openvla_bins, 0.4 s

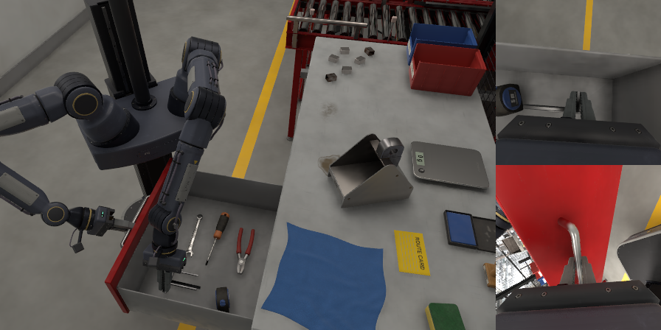R -361 196 1165, 83 26 49, -55 48 69, 12. L -240 349 1076, -9 92 38, -97 -16 16, 8. Camera 1101, -1 -69 -72

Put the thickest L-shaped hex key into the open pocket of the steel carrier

128 128 128 128 128 128 0 134 122 126 128 126 127 1
